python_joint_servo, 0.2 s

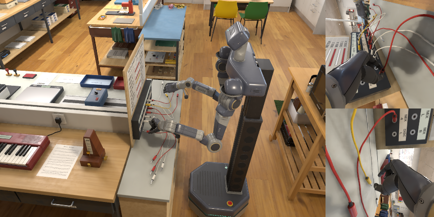R joints 14 -6 4 108 4 -42 -57, 485 -350 49, 38 -60 -70, 90 42 12, 13, tips 15 27 124, 15 66 126, 6 44 74, -10 40 66, -21 39 59. L joints 36 19 -24 98 53 -81 -109, 537 190 103, 71 -1 -71, 1 100 0, 2, tips 12 -35 124, 16 -58 125, 6 -45 62, -10 -43 56, -22 -41 51. Torso joints 664. Base. Camera 316 1390 1222, 9 -79 -61, -99 -11 -1
right.servo_j([0.244, -0.103, 0.067, 1.892, 0.073, -0.728, -1.002])
right.gripper.move(0.013)
right.move_thumb(0.015, 0.027, 0.124)
right.move_index(0.015, 0.066, 0.126)
right.move_middle(0.006, 0.044, 0.074)
right.move_ring(-0.010, 0.040, 0.066)
right.move_little(-0.021, 0.039, 0.059)
left.servo_j([0.625, 0.336, -0.414, 1.709, 0.926, -1.405, -1.908])
left.gripper.move(0.002)
left.move_thumb(0.012, -0.035, 0.124)
left.move_index(0.016, -0.058, 0.125)
left.move_middle(0.006, -0.045, 0.062)
left.move_ring(-0.010, -0.043, 0.056)
left.move_little(-0.022, -0.041, 0.051)
torso.move(0.664)
base.move(0.000, 0.000, 0.000)

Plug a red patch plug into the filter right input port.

right.move_index(0.015, 0.066, 0.125)
left.servo_j([0.601, 0.345, -0.419, 1.716, 0.880, -1.383, -1.821])
left.gripper.move(0.000)
left.move_thumb(0.013, -0.044, 0.121)
left.move_index(0.018, -0.049, 0.122)
left.move_little(-0.021, -0.041, 0.051)
